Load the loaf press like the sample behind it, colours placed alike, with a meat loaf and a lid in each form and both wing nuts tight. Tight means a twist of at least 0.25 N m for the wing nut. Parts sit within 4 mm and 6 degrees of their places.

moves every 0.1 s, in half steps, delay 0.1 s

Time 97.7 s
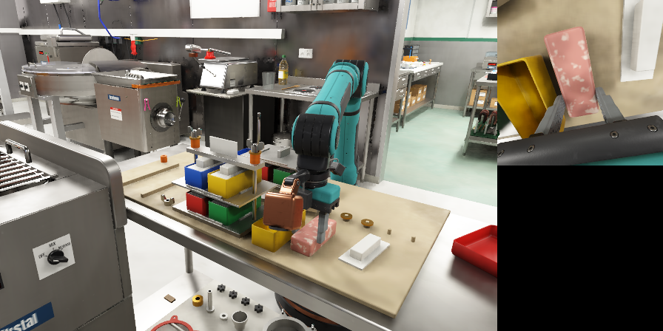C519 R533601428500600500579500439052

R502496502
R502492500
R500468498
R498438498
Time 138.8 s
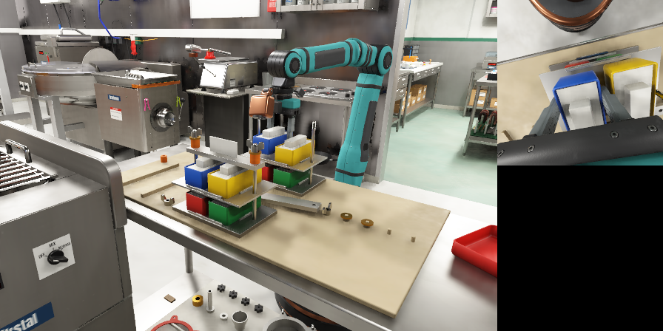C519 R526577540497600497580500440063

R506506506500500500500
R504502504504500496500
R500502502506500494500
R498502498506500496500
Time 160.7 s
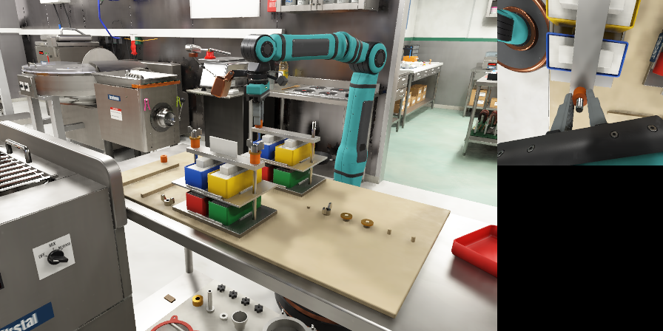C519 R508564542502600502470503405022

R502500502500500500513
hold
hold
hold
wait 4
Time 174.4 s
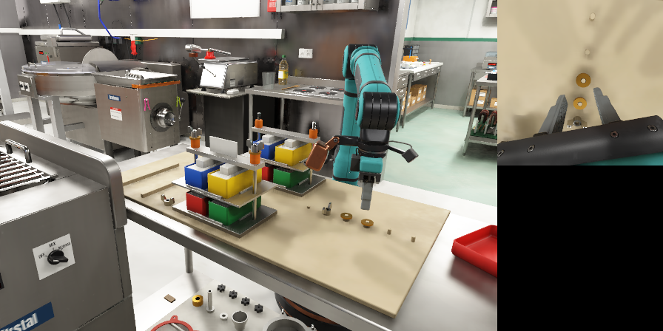C519 R574599452500600501470501405045

hold
R500496502
hold
hold
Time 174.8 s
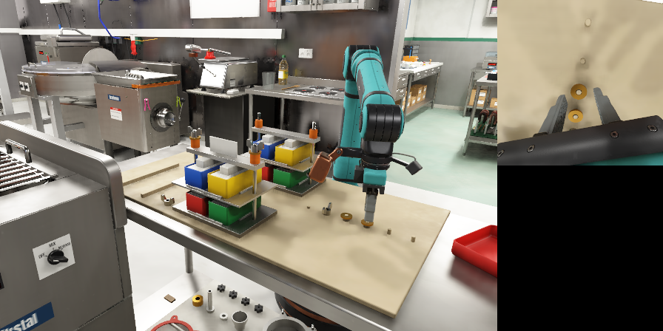C519 R574600451500600500470500405045

hold
R498496504
hold
R498498504
R498498502
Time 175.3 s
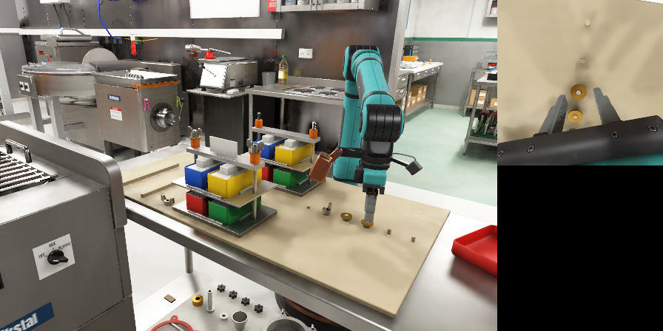C519 R574600451500600500470500405045

hold
hold
hold
R502510504
R502522506500500502500
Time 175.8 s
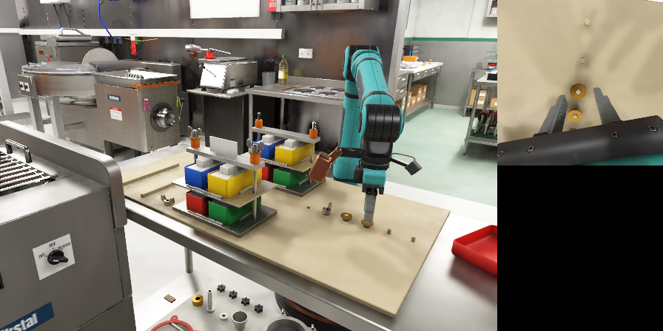C519 R574600451500600500470500405045

R502528506
R500526504
R500516502
hold
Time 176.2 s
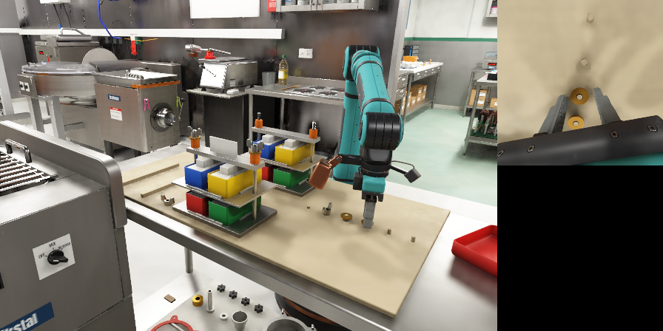C519 R574606451500600500470500405045

hold
R500496502500500500460
R500496502500500500460
R500498502500500500470
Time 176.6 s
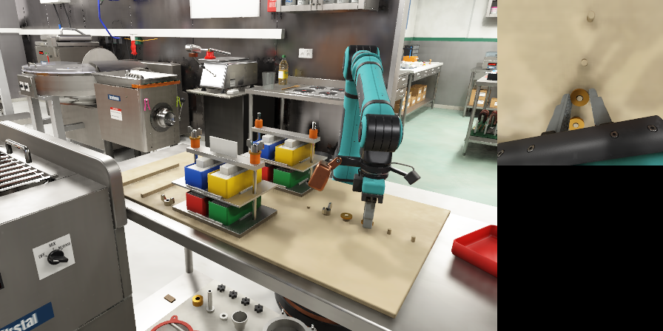C519 R574606451499600500470500405027

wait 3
R500478502
R498454506
R487420526
R475400545
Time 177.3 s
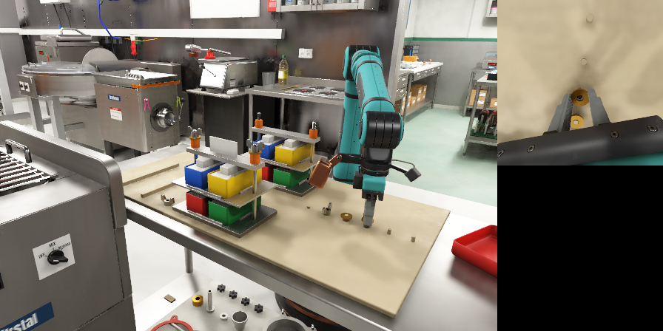C519 R574601452499600500470500405027

R464394565
R462400573
R459406581
R459410585
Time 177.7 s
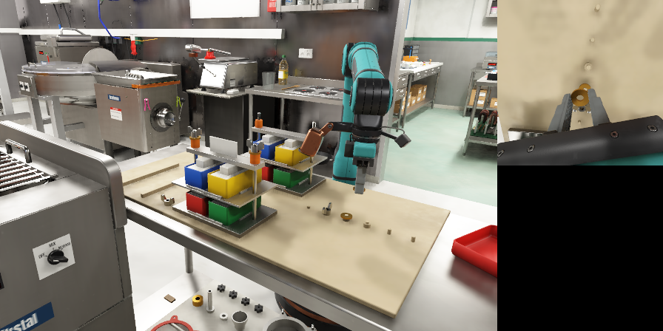C519 R567583463500600500470500405027

R459412589
R459414591
R457412591
R455410589
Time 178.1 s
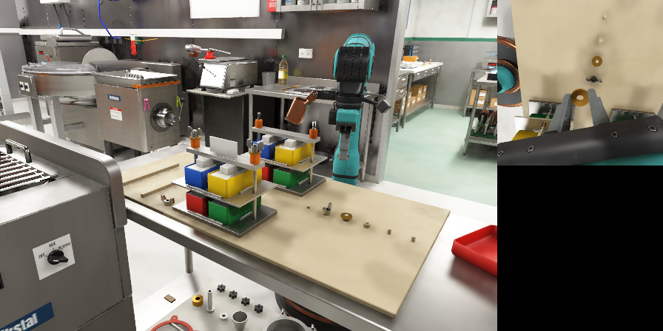C519 R560567479500600500470500405027

R455410587
R455414589
R453430595
R451456601
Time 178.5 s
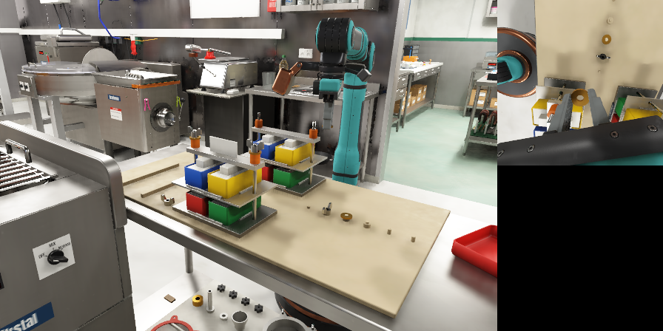C519 R551551496500600500470500405027

R455502595
R461540581
R476544551
hold
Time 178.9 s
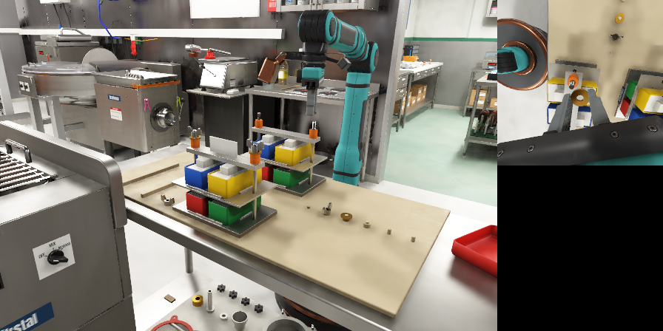C519 R543552512500600500470500405027

R500504506
R502498502500500500500
hold
R504498500
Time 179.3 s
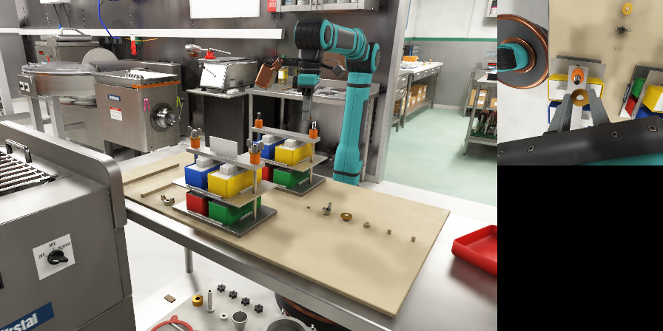C519 R542554513500600500470500405027

R522500495
R538504489
R534506491
R518508497
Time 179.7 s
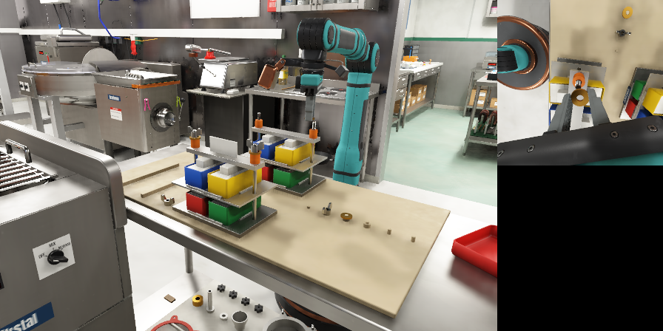C519 R547554512500600500470500405027

R504510500
R502510502
R500506502
R502502502
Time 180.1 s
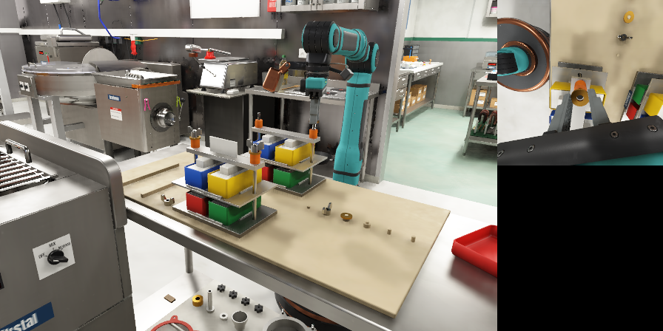C519 R548556512500600500470500405027

hold
hold
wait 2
R500508502
R500520500
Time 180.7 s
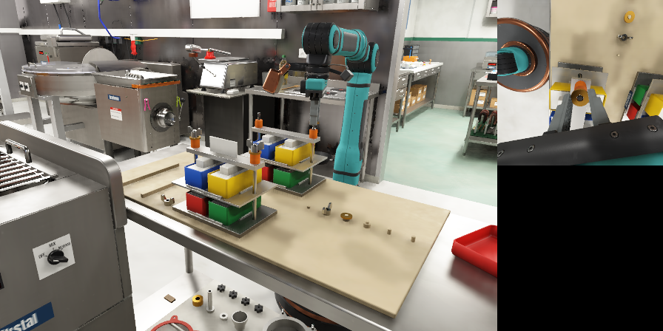C519 R548557512500600500470500405027

R500524500
R500522500
R502512502
hold
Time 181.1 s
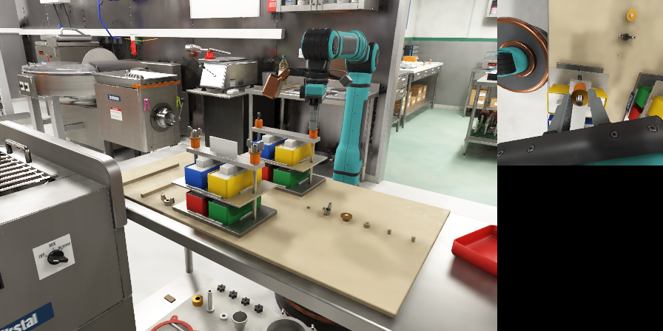C519 R548561511500600500470500405027

hold
R502498502
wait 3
R500498502500500500515
R500498502500500500512
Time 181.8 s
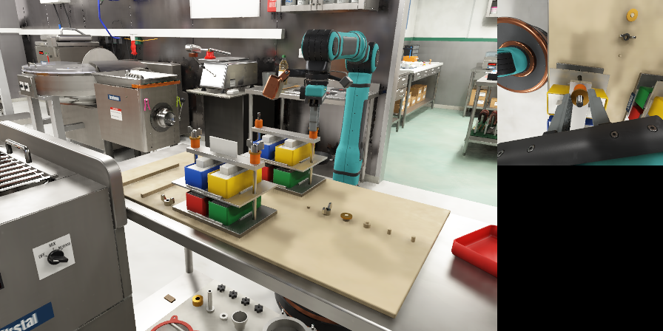C519 R548561511500600500470500405031

hold
hold
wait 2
R502460500
R502424494
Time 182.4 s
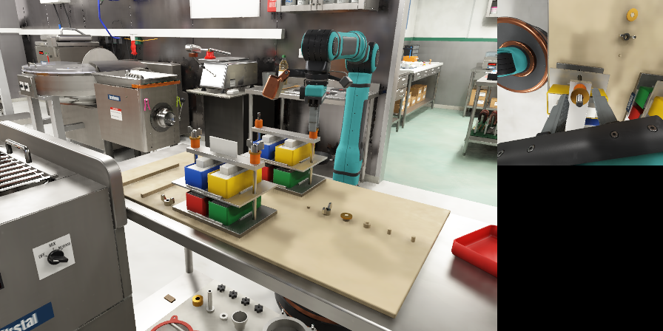C519 R548561511500600500470500405039

R511408464
R520430431
R527480409
R529530407500500500505
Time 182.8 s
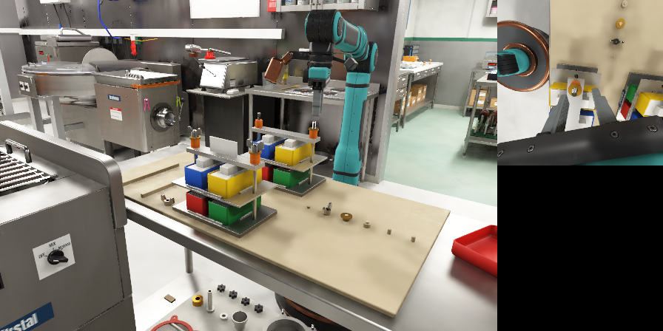C519 R550547503500600500470500405039

R529570415
R526588421
R526598423
R526600423
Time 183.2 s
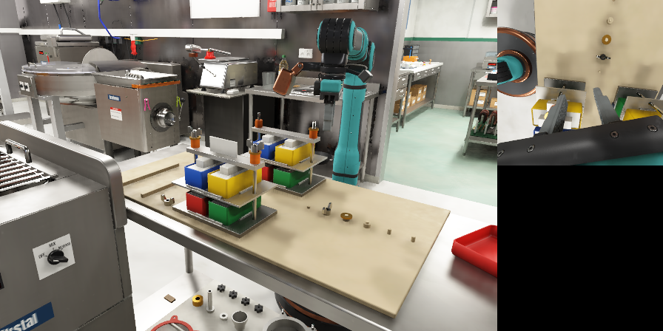C519 R554557489499600501470500405044

R526598425
R524596425
R522600427
R520606431
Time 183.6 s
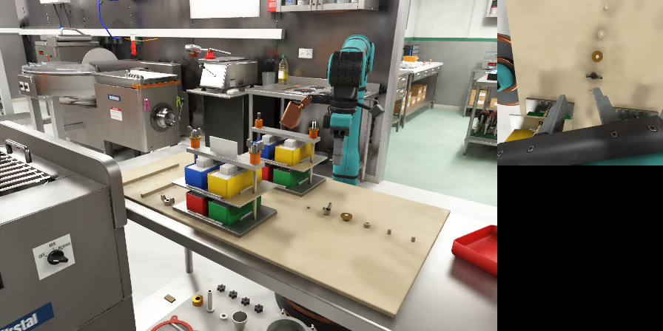C519 R559578473500600501470500405044

R520608437
R520604445
R515568464
R508530484
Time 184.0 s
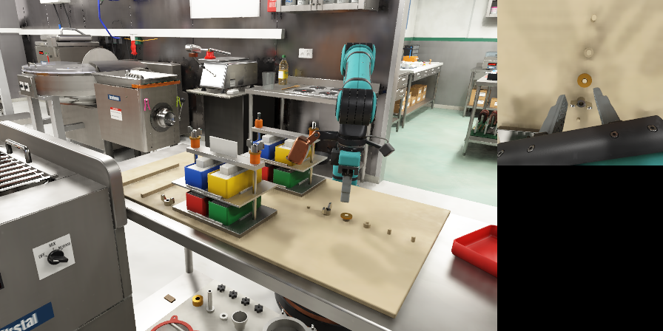C519 R563598461500600501470501405044

hold
hold
hold
R498512502
